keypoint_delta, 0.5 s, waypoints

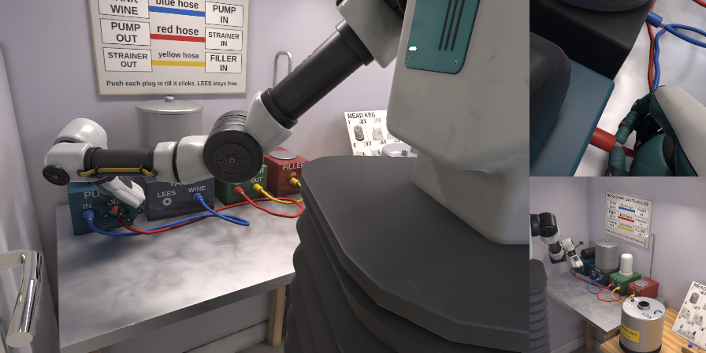R -315 395 702, -32 94 8, 85 25 46, 0, tips 17 36 106, 19 54 108, 7 45 63, -10 43 56, -22 42 51. Base. Camera 433, 2 35 93, 100 -6 0

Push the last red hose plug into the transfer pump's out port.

R500500501496499496504501500t503520487i504480486m500499500r500500500l501499501 B500500500
